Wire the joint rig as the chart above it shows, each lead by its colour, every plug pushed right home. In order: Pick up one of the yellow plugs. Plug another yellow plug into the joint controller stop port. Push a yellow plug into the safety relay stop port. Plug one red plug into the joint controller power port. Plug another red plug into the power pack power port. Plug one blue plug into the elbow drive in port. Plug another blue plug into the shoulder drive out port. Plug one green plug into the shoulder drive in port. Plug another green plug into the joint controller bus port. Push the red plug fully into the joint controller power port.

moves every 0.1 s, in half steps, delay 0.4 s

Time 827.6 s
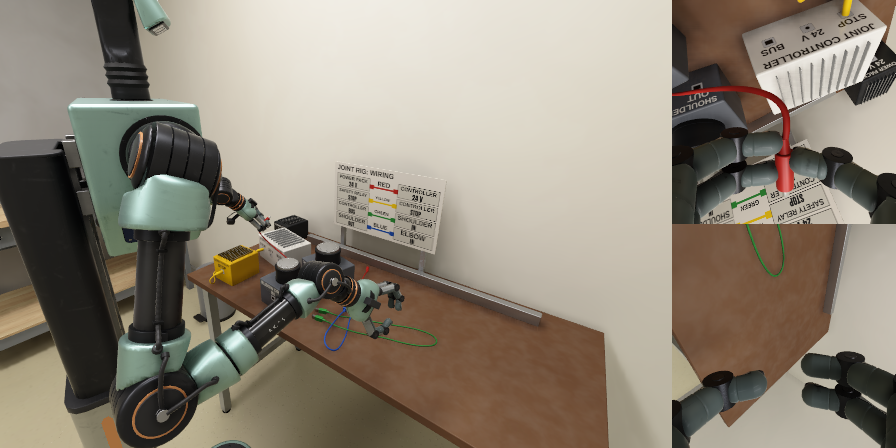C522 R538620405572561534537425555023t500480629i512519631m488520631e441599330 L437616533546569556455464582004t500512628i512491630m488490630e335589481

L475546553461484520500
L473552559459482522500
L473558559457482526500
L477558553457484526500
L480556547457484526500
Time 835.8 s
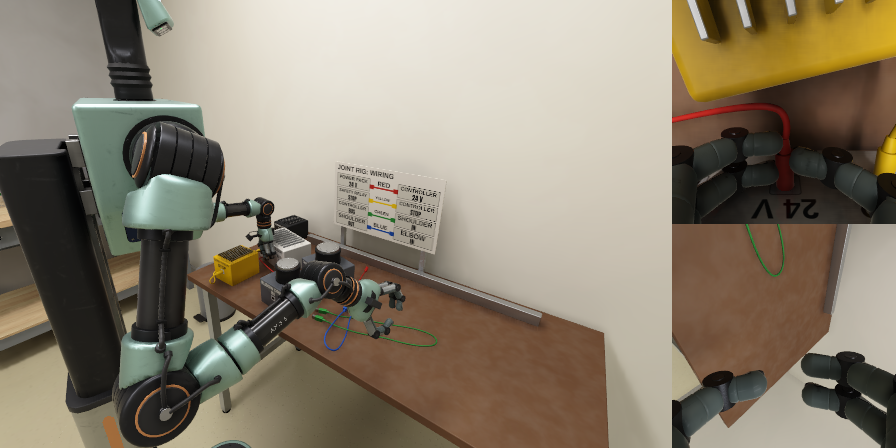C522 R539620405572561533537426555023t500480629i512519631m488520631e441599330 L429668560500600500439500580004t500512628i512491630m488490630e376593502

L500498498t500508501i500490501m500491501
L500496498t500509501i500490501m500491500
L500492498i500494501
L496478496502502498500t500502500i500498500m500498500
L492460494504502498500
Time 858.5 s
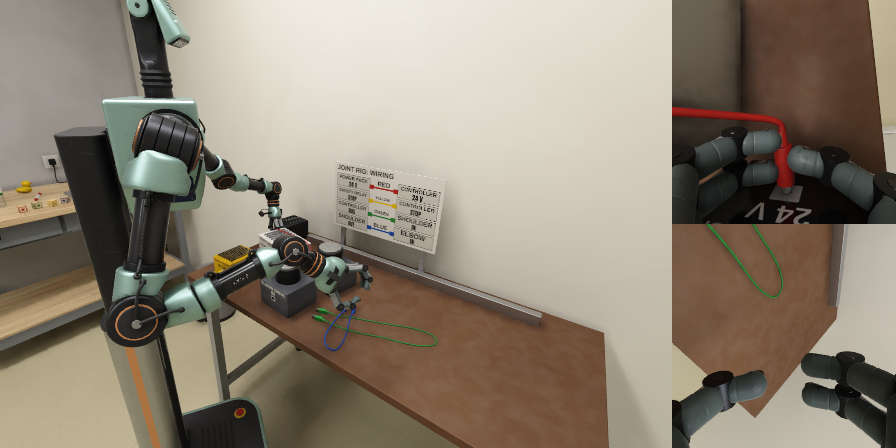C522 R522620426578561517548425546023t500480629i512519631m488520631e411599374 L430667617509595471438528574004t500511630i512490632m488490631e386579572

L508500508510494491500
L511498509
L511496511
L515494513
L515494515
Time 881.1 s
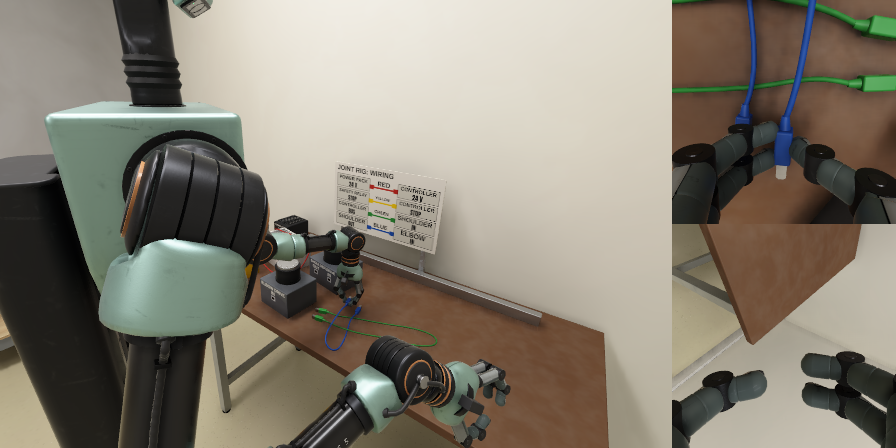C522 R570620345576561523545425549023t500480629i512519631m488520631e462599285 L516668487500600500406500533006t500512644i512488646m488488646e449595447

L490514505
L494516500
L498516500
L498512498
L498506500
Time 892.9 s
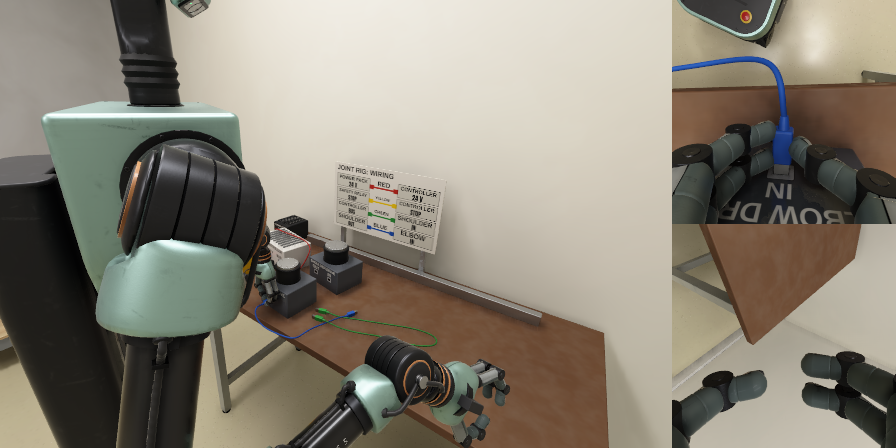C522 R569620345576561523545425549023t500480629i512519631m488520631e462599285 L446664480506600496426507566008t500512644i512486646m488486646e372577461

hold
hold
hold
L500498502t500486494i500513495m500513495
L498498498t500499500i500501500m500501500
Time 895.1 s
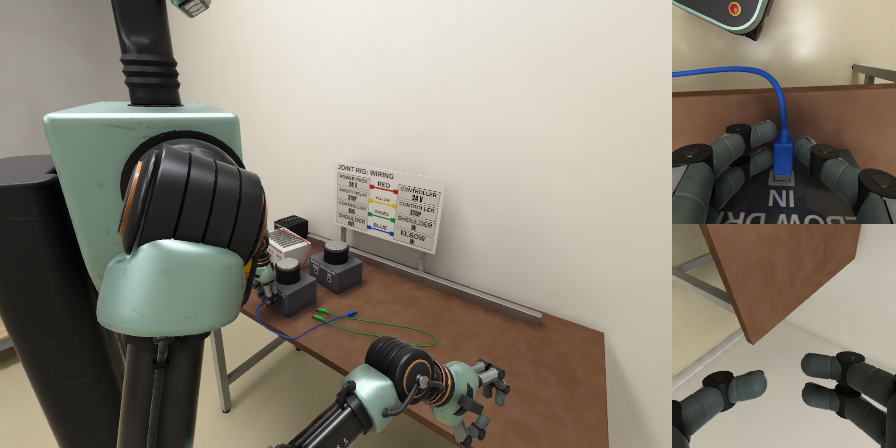C522 R569620345576561523545425549023t500480629i512519631m488520631e462599285 L445664479504600503426501567012t500516646i512487647m488486647e371580457

Lt500473487i500519490m500521491
Lt500471484i500521489m500523489
hold
hold
L502498502
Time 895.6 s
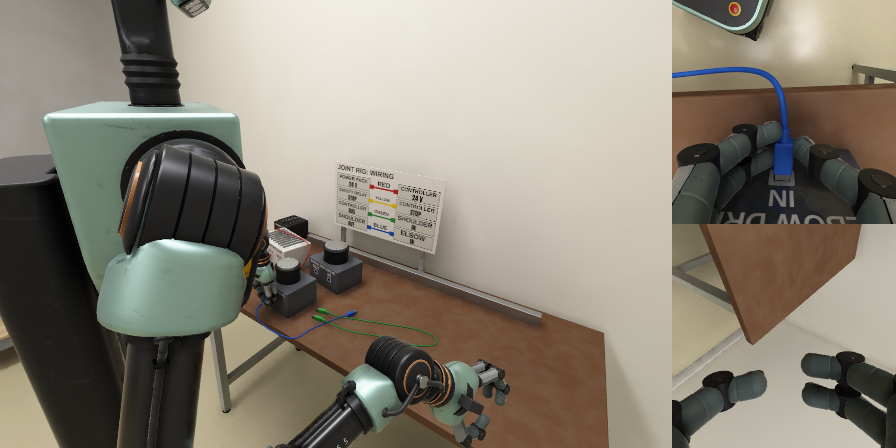C522 R569620345576561523545425549023t500480629i512519631m488520631e462599285 L445664479504600503426501567008t500514645i512490647m488486647e371580457

L504498504
L508498508
L511498509502500500500
L513498513
L515498515
L517496517
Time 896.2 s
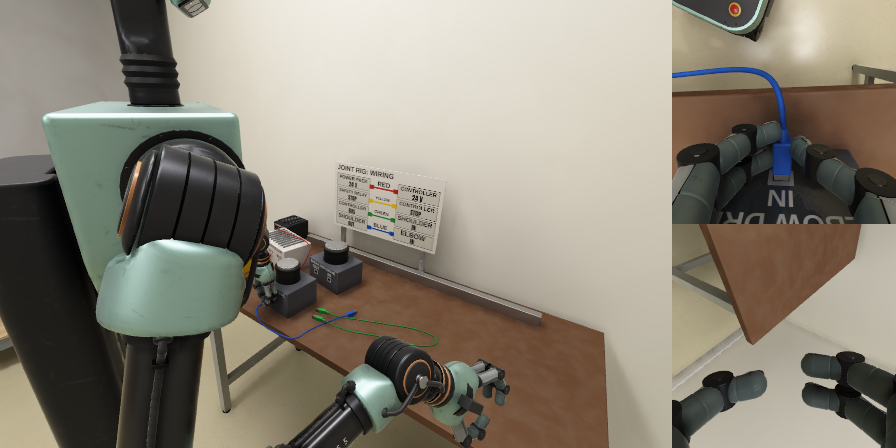C522 R569620345576561523545425549023t500480629i512519631m488520631e462599285 L445664479504600503426501567006t500512645i512490646m488487647e371580457

L517496519
hold
hold
hold
L506500508
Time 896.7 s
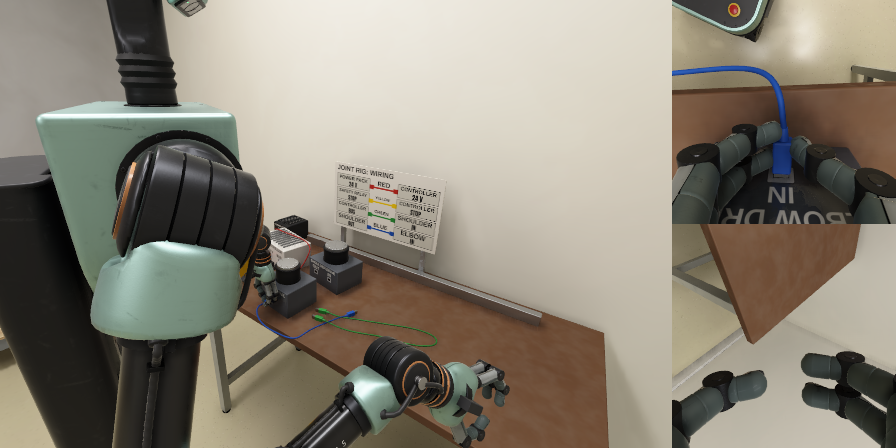C522 R569619344576561523545425549023t500480629i512519631m488520631e462599285 L446664479503600503425500567006t500512645i512491646m488487647e372581457

L502500502
L498500496
L496500492
L496500492
hold
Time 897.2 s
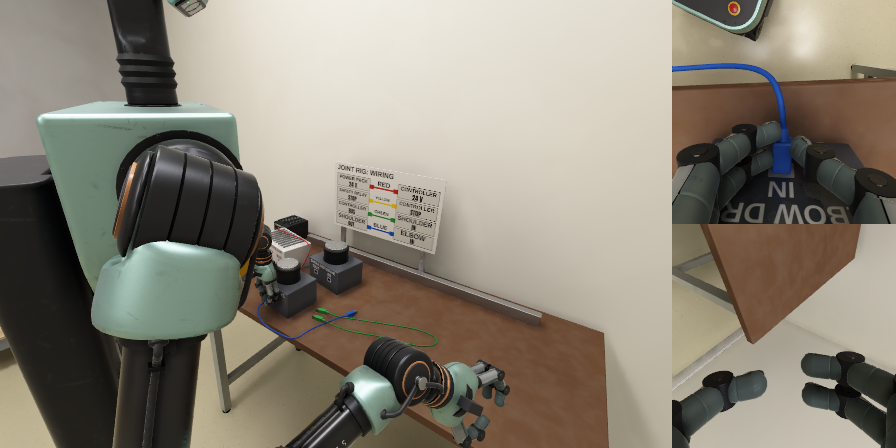C522 R569619344576561523545425549023t500480629i512519631m488520631e462599285 L447664480503600503426500567006t500512645i512491646m488487647e373581457

hold
L498500496t500475486i500519490m500521490
L500500500t500488494i500508495m500511495
Lt500502500i500495500m500499499
Lt500508501i500491501m500495500
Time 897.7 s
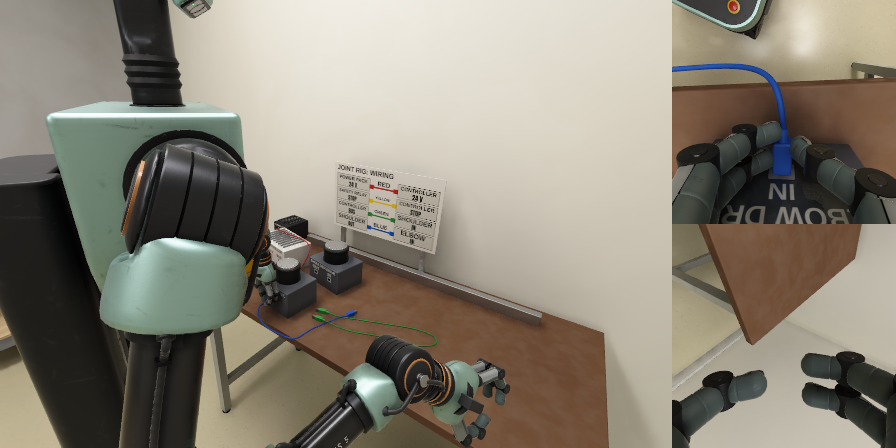C522 R570620345576561523545425549023t500480629i512519631m488520631e462599285 L446664480504600504426500567006t500512645i512491646m488487647e372580457

L500498498t500508501i500490501m500494500
L500492498t500508501i500493500m500495500
L498476496t500503500i500497500m500498500
L498458494502500498500t500500501
L504438496508500496500t500499500i500501500
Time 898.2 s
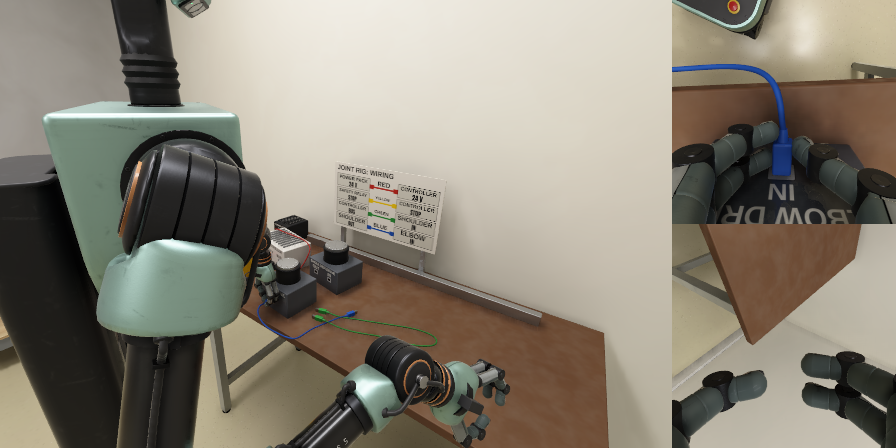C522 R569620345576561523545425549023t500480629i512519631m488520631e462599285 L446664480504600504426500567010t500514645i512488646m488485647e372581457

L514420497514502493500t500499500
L530408496521504489500
L546404498529506482500
L564416497535510474500
L574436498536512470500
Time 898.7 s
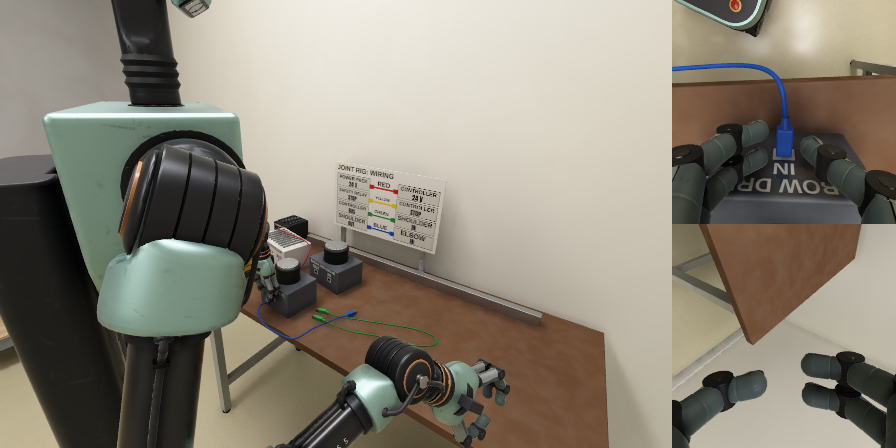C522 R570620345576561523545425549023t500480629i512519631m488520631e462599285 L446658479505600505426500567024t500521646i512480647m488480647e369573464

L574460500535512472500
L568482500529510474500
L576494502521512479500
L594500505511516483500
L610502506503518488500
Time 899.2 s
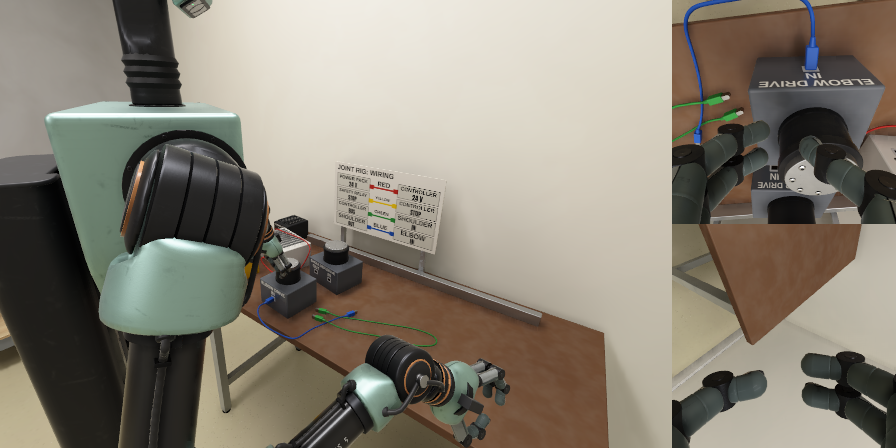C522 R570620345576561523545425549023t500480629i512519631m488520631e462599285 L461633479525592531430495571022t500520646i512481647m488480647e368569466

L617502508498518496500
L619506508488518505500
L605522509475516519500
L593536509464516532500
L573548508462514534500
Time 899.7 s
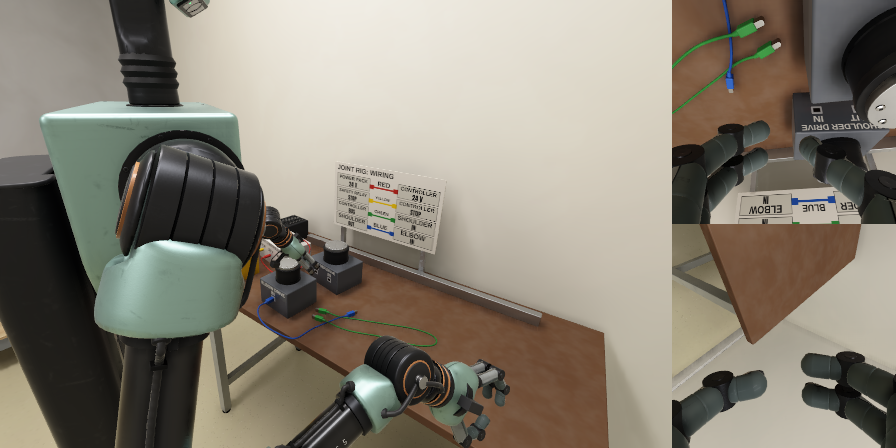C522 R569620345576561523545425549023t500480629i512519631m488520631e462599285 L486631481546580540439495579022t500520646i512481647m488480647e383596438

L560556507464512532500
L544564504469510528500
L532566504473508525500
L524570503479506521500
L518576503483504517500
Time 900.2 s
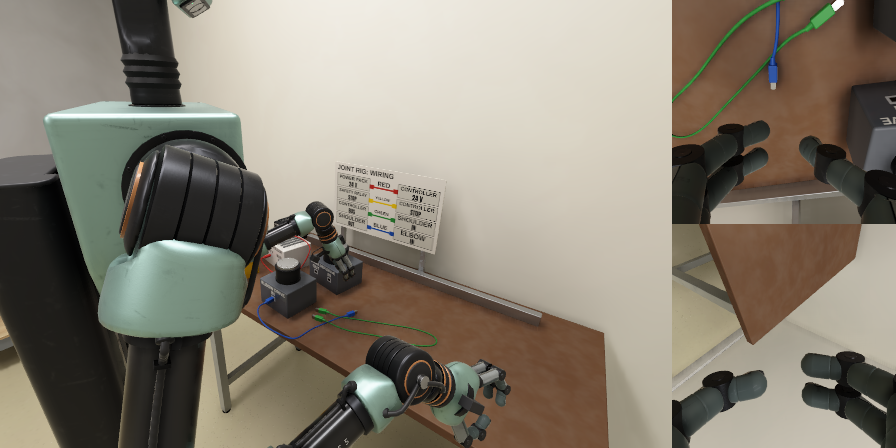C522 R570620345576561523545425549023t500480629i512519631m488520631e462599285 L513639482532594513451505587022t500520646i512481647m488480647e424603442

L508568500489502511500
L502552500494502504500
L496532498
L496510498
hold
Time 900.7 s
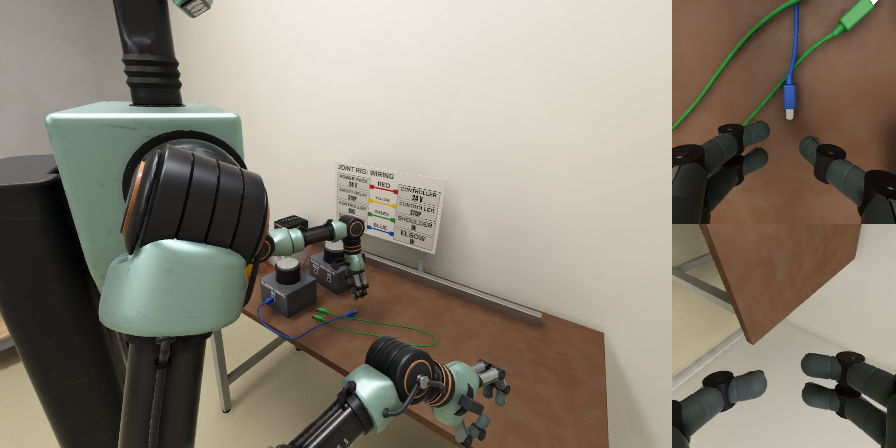C522 R570620345576561523545425549023t500480629i512519631m488520631e462599285 L522659483510599488455516588022t500520646i512481647m488480647e448594449

hold
L495502486515496509500t500497500i500502500m500502500
L493504472527494517500t500495500i500505500m500505500
L492504468531494518500
L492504470533492518500t500497499i500502499m500502499
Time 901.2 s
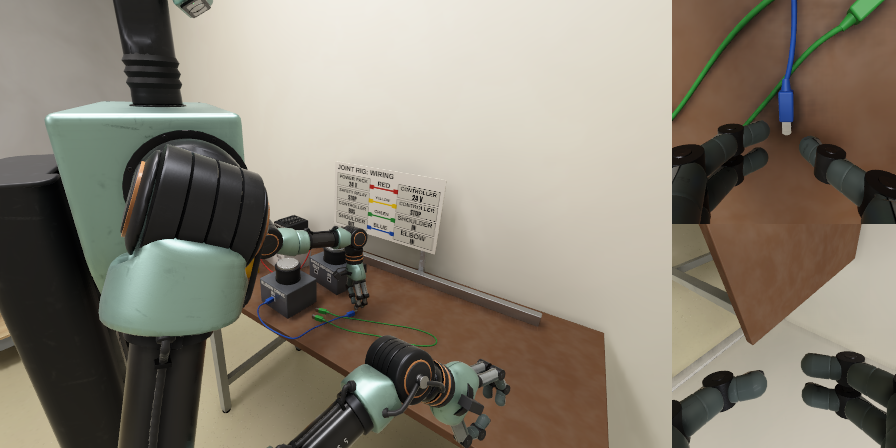C522 R570620345576561523545425549023t500480629i512519631m488520631e462598285 L523667483508599485456517588022t500520646i512481647m488480647e452592450

L495506478533492518500t500495498i500503499m500504499
L495508484531494516500t500499500i500501500m500501500
L495510488519496511500
L496510494t500502501
L498514498
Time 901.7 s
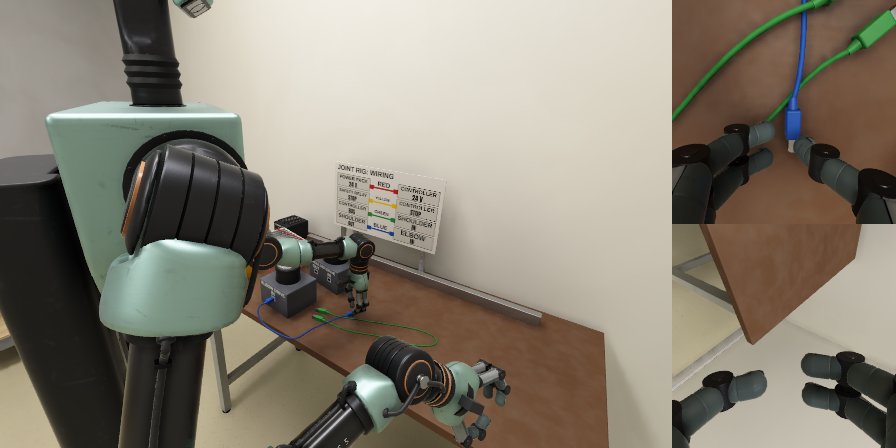C522 R570620345576561523545425549023t500480629i512519631m488520631e462599285 L521668477495600507451492587013t500516645i512485646m488485646e454595438

L498516500
L502510502
L506508504
L510508507
L513506511
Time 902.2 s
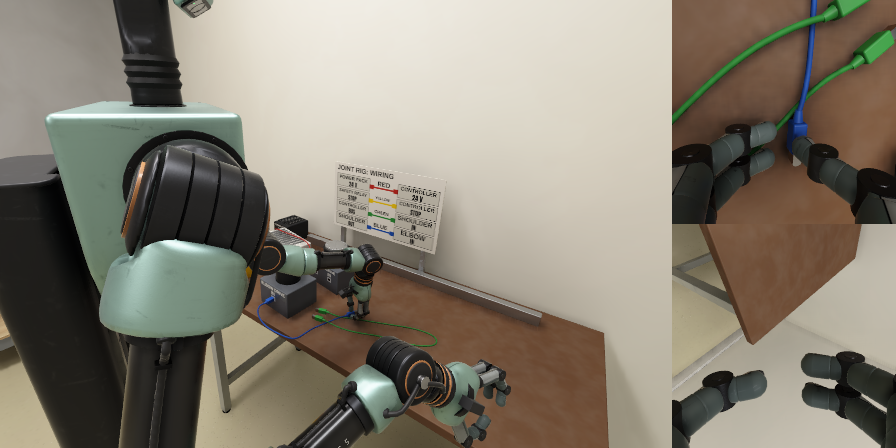C522 R570620345576561523545425549023t500480629i512519631m488520631e462599285 L520672475487597521449476583012t500515645i512486646m488486646e457594433

L513506511
L509506510
L504506504
Lt500499501
hold
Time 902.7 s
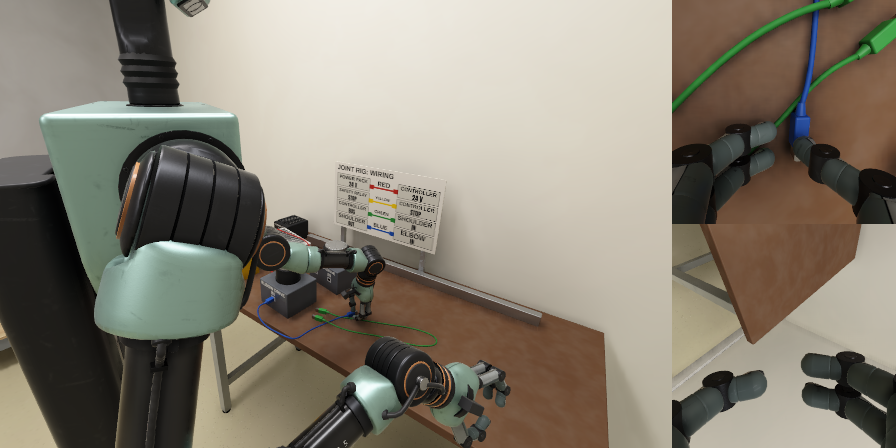C522 R570620345576561523545425549023t500480629i512519631m488520631e462599285 L523672476486597521449475582012t500516645i512486646m488486646e461592435

hold
L496508500
hold
hold
hold
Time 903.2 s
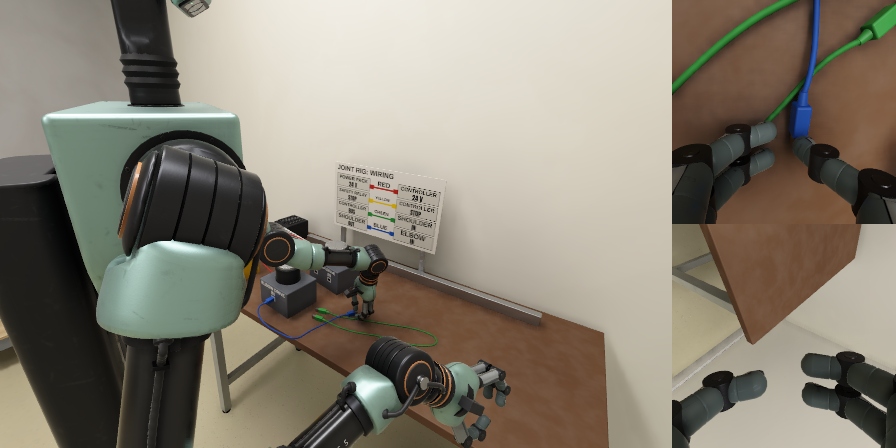C522 R570620345576561523545425549023t500480629i512519631m488520631e462599285 L524672477486597521449475582012t500515645i512486646m488486646e463590436

hold
hold
hold
hold
hold
L494504500496500496500t500503500i500497500m500498500
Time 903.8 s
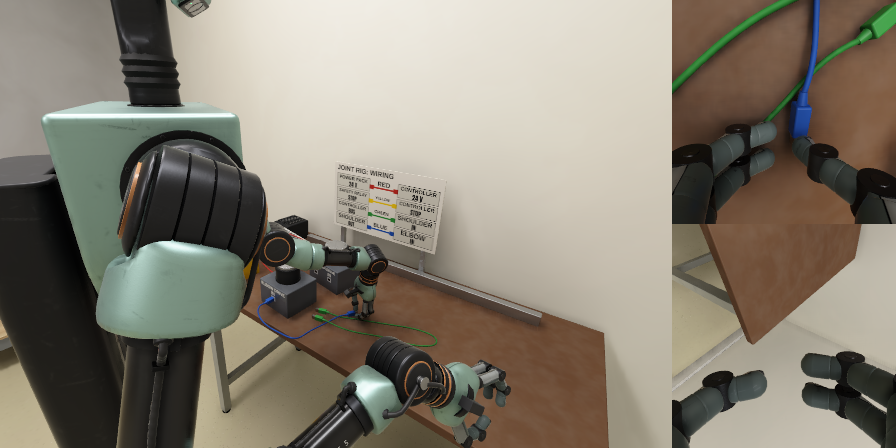C522 R570620345576561523545425549023t500480629i512519631m488520631e462599285 L524672478486597521449475582012t500515646i512486646m488486646e463590436

L490498503492500494500t500507500i500494500m500495500
L482498509483500491500t500507500
L479498515477500487500t500505500
L479500515477500483500t500501500
L481504513477500485500t500499500
L488508507485500491500
L496510502
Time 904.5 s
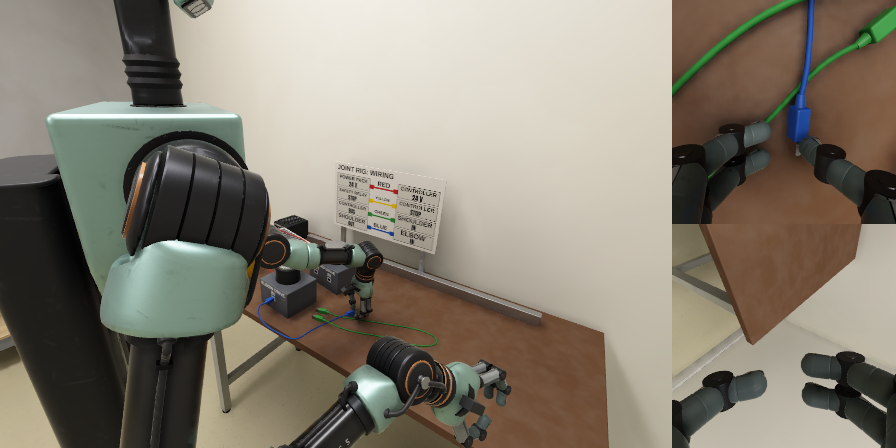C522 R570620345576561523545425549023t500480629i512519631m488520631e462599285 L523672478490598515448482584021t500520646i512482646m488482646e459592437

L498508498
hold
L498502500
Li500499501
Lt500496500i500502501m500504500
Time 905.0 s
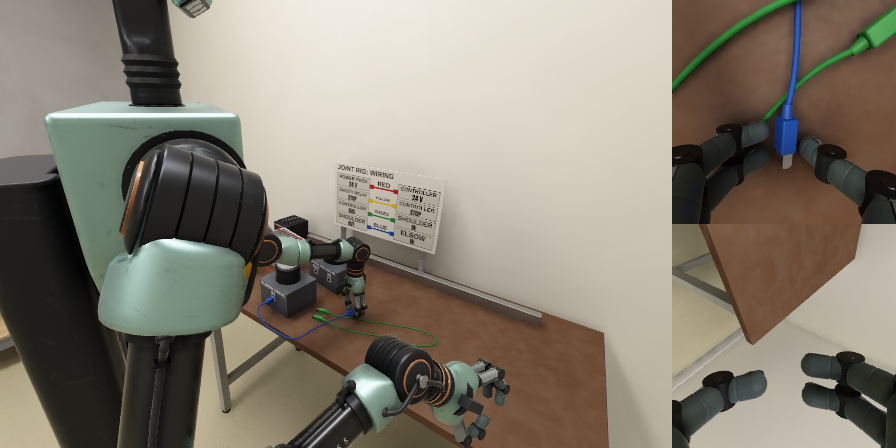C522 R570620345576561523545425549023t500480629i512519631m488520631e462599285 L520674480499600500448500585023t500521646i512481646m488481646e453594443

Lt500495500i500503501m500505500
Lt500495500i500504501
Lt500495500i500504500m500505500
Lt500495500i500505500m500505500
Lt500495500i500505500m500505500
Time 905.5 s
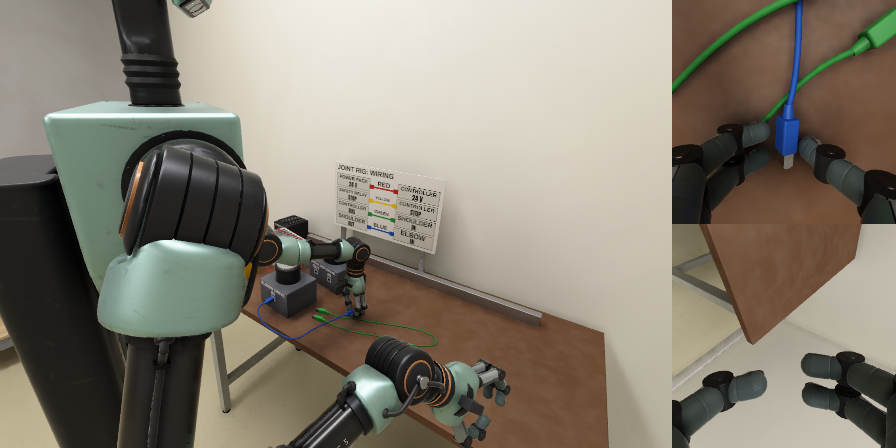C522 R570620345576561523545425549023t500480629i512519631m488520631e462599285 L520674480500600500448500585020t500519646i512481646m488482646e453594444

Lt500499500i500501500m500505500
Lt500496498i500503499m500503499
Lt500492497i500506498m500506498
Lt500489496i500508498m500507497
Li500508498
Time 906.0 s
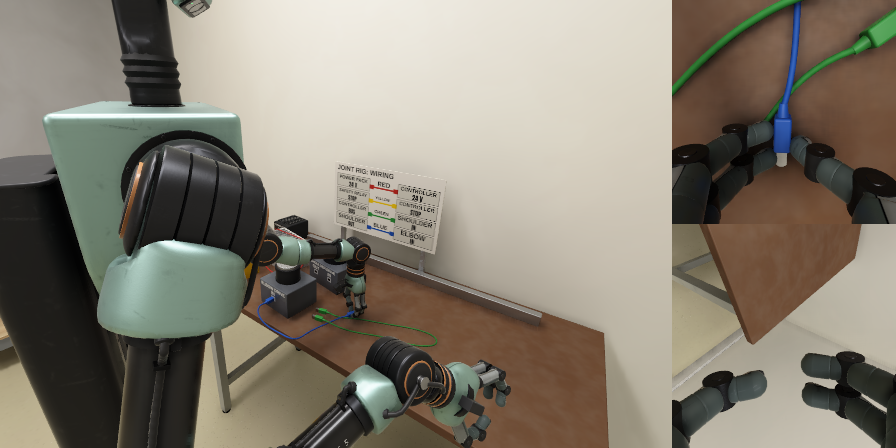C522 R570620345576561523545425549023t500480629i512519631m488520631e462599285 L520674480500600500448500585010t500513646i512484647m488488647e453594444

hold
hold
L494500508
L495498516
L497498522
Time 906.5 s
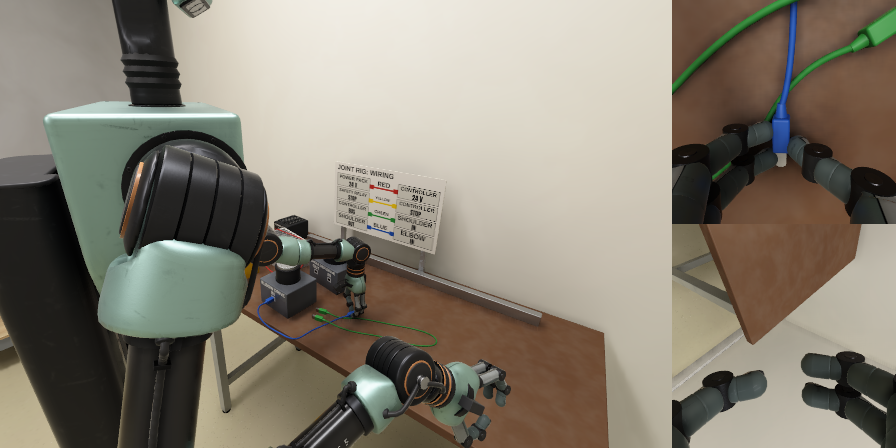C522 R570620345576561523545425549023t500480629i512519631m488520631e462599285 L520674480500600500448500585007t500511645i512484646m488488647e453594444

L499498522
L499500516
L499502510
L498502504
hold
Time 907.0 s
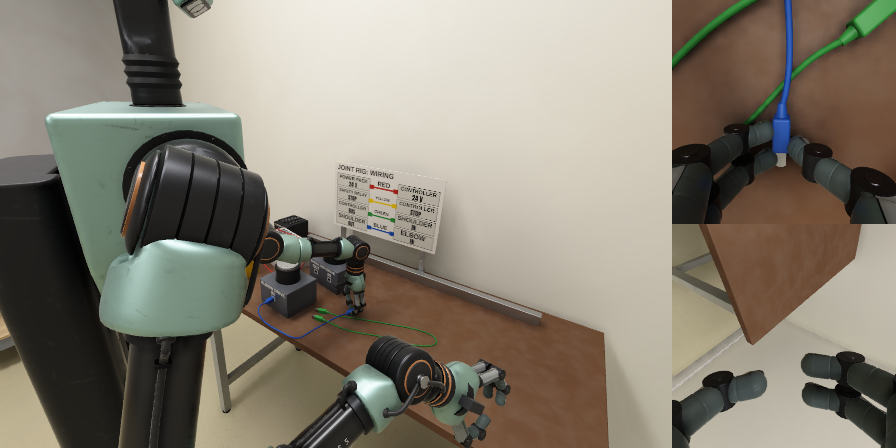C522 R570620345576561523545425549023t500480629i512519631m488520631e462599285 L520674484499600500447500585007t500511645i512485647m488488647e454593445

hold
L498498500
hold
L498500500
hold
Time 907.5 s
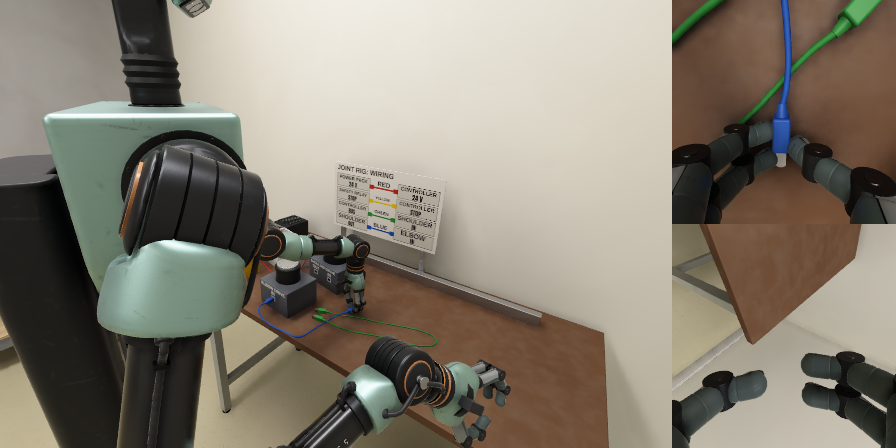C522 R570620345576561523545425549023t500480629i512519631m488520631e462599285 L520674486499600500448500585007t500511645i512485647m488488647e455592447

L498498500
hold
L498498500
hold
Lt500492496
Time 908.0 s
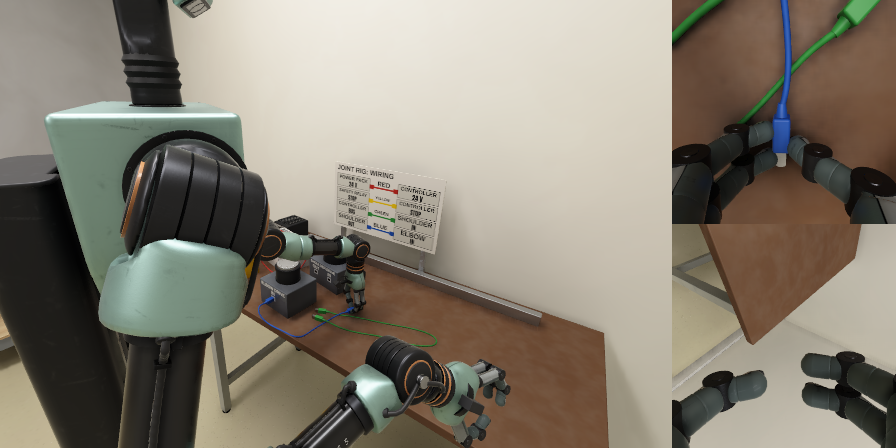C522 R570620345576561523545425549023t500480629i512519631m488520631e462599285 L520674486499600500448499585007t500511645i512485647m488488647e455592447

Lt500496499i500503499m500503499
Lt500501500i500499500m500499500
Lt500502500i500498500m500498500
Lt500503500i500497500m500497500
Lt500503500i500496500m500496500
Lt500507500i500494500m500494500
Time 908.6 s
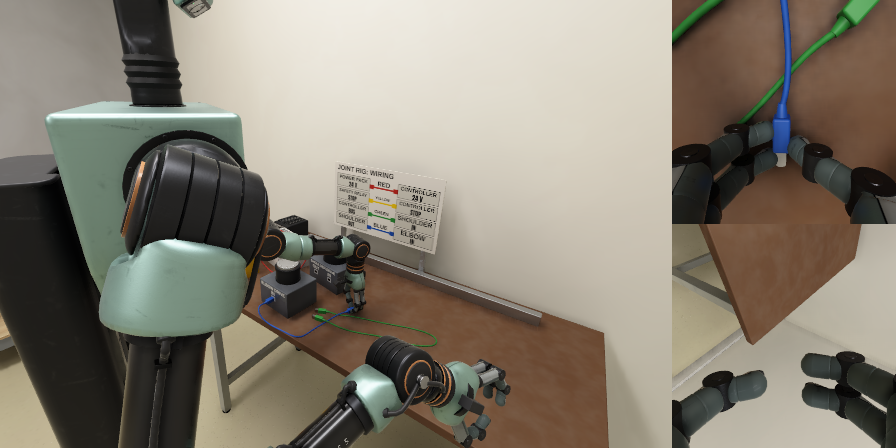C522 R570620345576561523545425549023t500480629i512519631m488520631e462599285 L520674486499600500448499585007t500511645i512485647m488488647e455592447

Li500497500
Li500501500
hold
hold
hold
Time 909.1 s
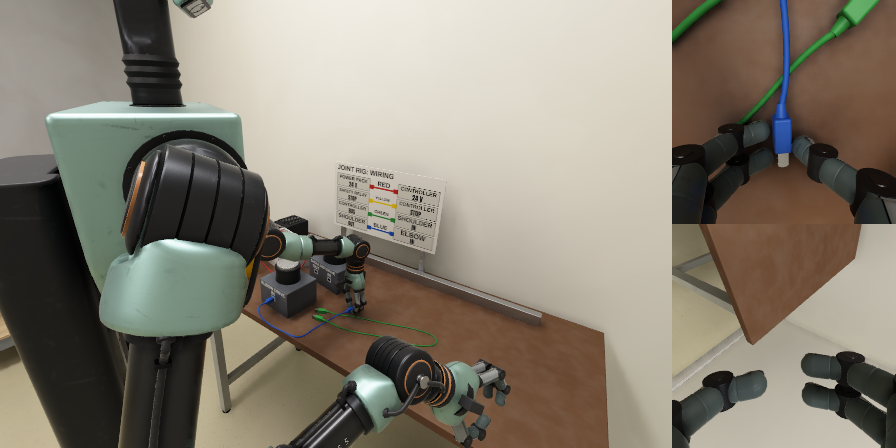C522 R570620345576561523545425549023t500480629i512519631m488520631e462599285 L520674486499600500448499585017t500516646i512480647m488484647e455592447

L498500500
hold
L498494498
L496484494504500502500
L493476488510500505500
L495476484515500509500
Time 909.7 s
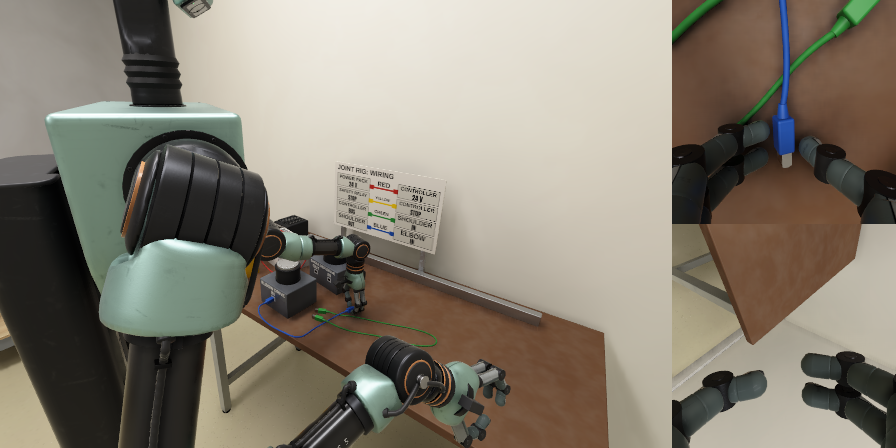C522 R570620345576561523545425549023t500480629i512519631m488520631e462599285 L520674486499600500448499585022t500520646i512481647m488480647e455592447

L497482484515500511500
L497490490512502507500
hold
hold
hold
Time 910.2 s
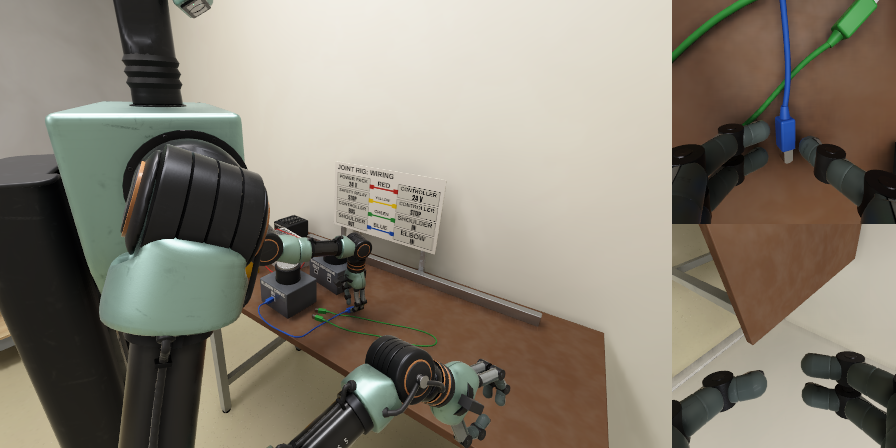C522 R570620345576561523545425549023t500480629i512519631m488520631e462599285 L519670484496600507448492585022t500520646i512481647m488480647e454594443

hold
L500502498504494504500t500495500i500505500m500506500
L502508496508490508500t500496499i500503499m500504499
L502510494510490507500t500496500i500503500m500504500
L500510496512490507500t500497499i500502499m500503499
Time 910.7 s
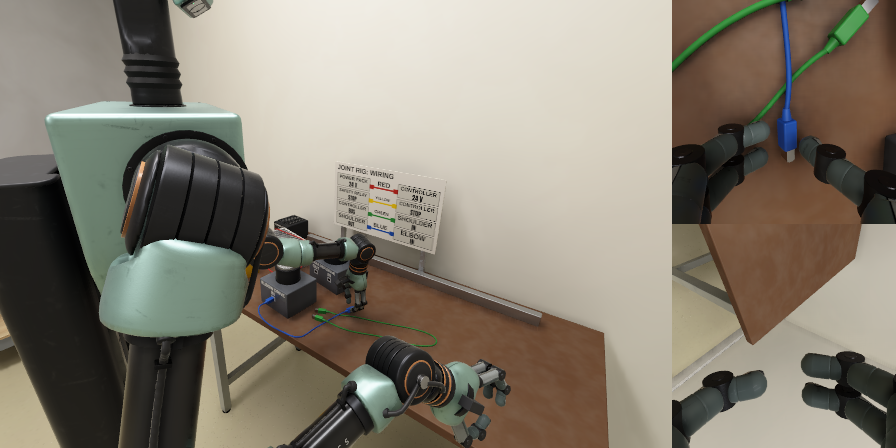C522 R570620345576561523545425549023t500480629i512519631m488520631e462599285 L519669483492599512449486585022t500520646i512481647m488480647e454594440

L498512498t500496499i500503499m500504499
L498514498t500499500i500501500m500502500
L496510502t500497499i500502500m500503499
L494506504t500502501i500500501m500499500
L492508506
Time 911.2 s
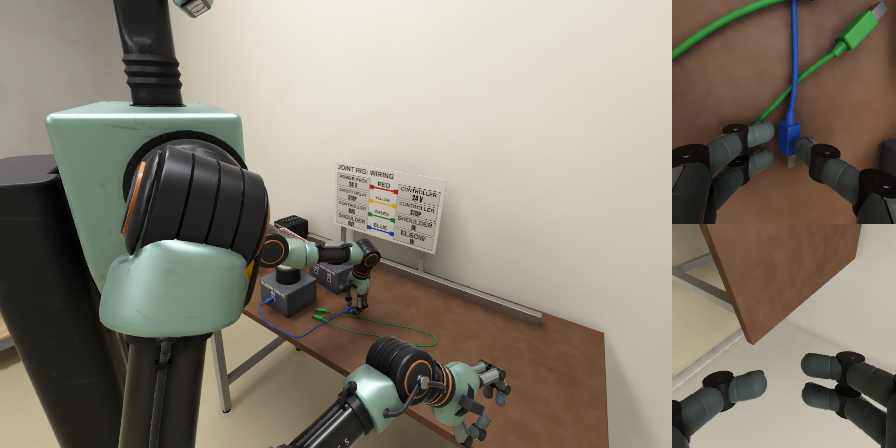C522 R570620345576561523545425549023t500480629i512519631m488520631e462599285 L520671482486597519444477579014t500516645i512485646m488485647e459592439

L492508506t500504502
L492510506t500503502
L492510504
L494504502
Lm500499501
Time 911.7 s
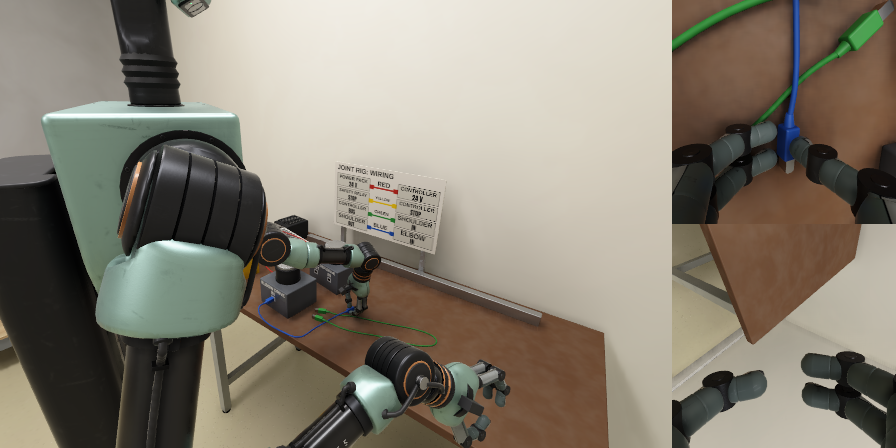C522 R569620345576561523545425549023t500480629i512519631m488520631e462599285 L519673483485597520443475578010t500514644i512486647m488487646e460591439

Lt500498500
Li500498501
Li500503501m500503501
Lt500498499i500504500m500499500
Lt500495498i500501500m500501500
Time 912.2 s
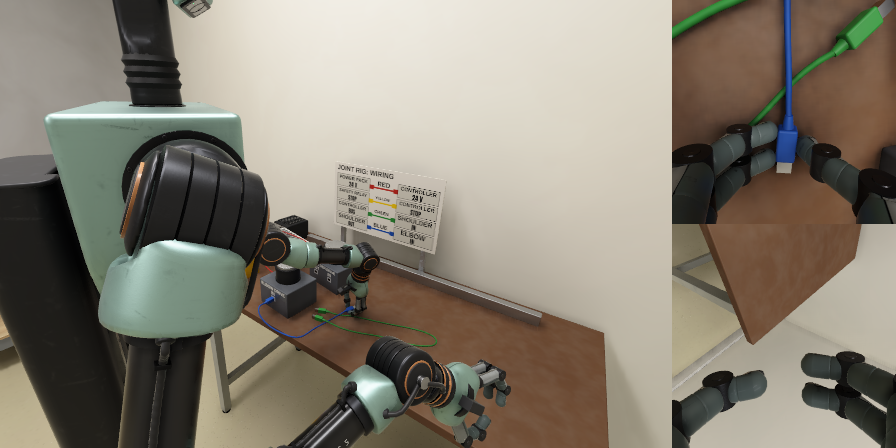C522 R570620345576561523545425549023t500480629i512519631m488520631e462599285 L518674484486597520443476578013t500517647i512487646m488486646e459592440

Lt500492497i500501499m500502499
L494502502498500500500
L496502500492500494500
L496502500483500487500i500502499
L494502502477500483500
L492504504477500483500
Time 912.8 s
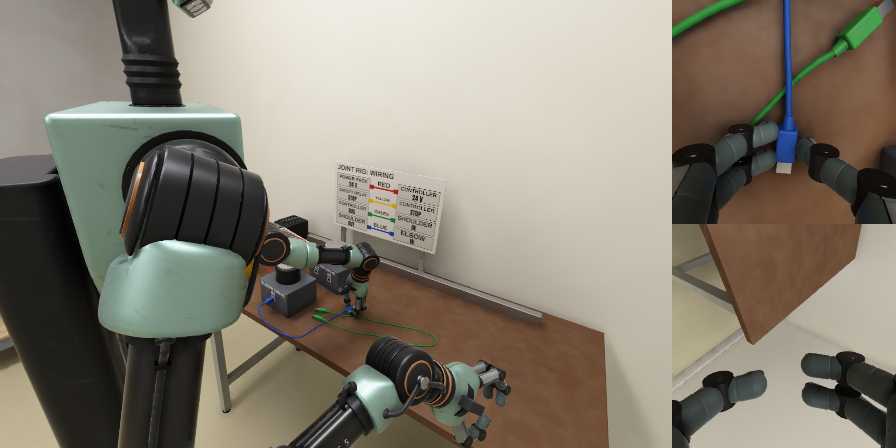C522 R570620345576561523545425549023t500480629i512519631m488520631e462599285 L518674484486597519443476579011t500516646i512488646m488487646e459592440

L494504502483500487500
L496504502490500493500
hold
hold
L498504498
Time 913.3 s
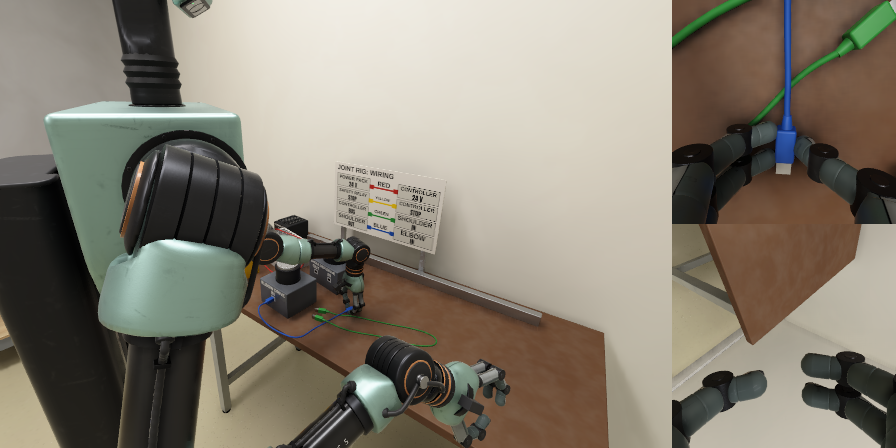C522 R570620345576561523545425549023t500480629i512519631m488520631e462599285 L518674485497600504441495581011t500515646i512487646m488487646e454593445

hold
hold
hold
Lt500496499i500504499m500504499
Lt500495499
L498502498t500487495i500510496m500510496
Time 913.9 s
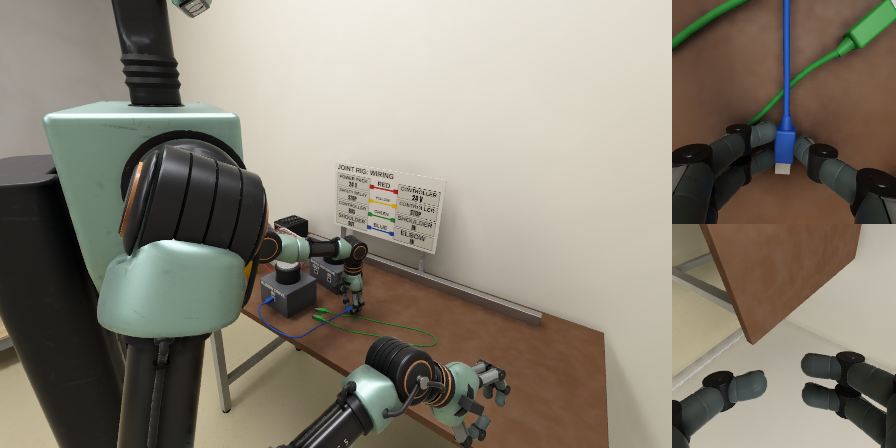C522 R570620345576561523545425549023t500480629i512519631m488520631e462599285 L518674485499600501441499581011t500515646i512487646m488486646e452593446

L498498498t500477489i500518492m500518492
L498488498t500471484i500522489m500522489
L498476498m500522489
L496468500i500522489
L496468500t500473485
L498476500m500522489
hold
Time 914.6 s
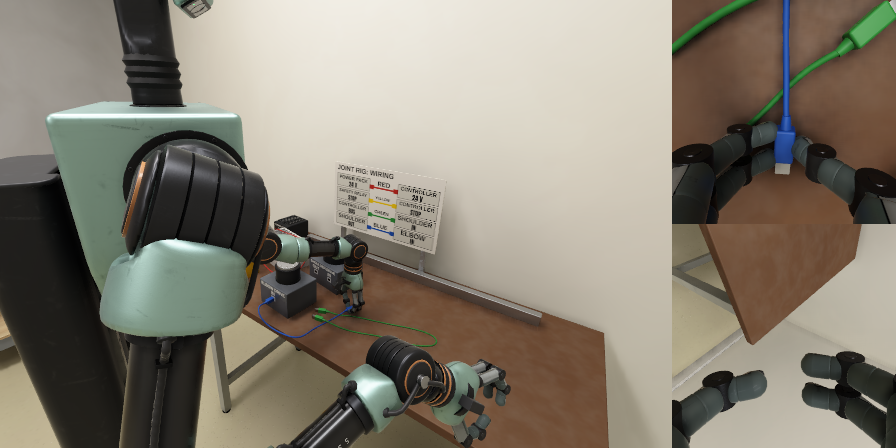C522 R570620345576561523545425549023t500480629i512519631m488520631e462599285 L518673485499600500441499581009t500513645i512488646m488487646e452594446

hold
hold
hold
hold
hold
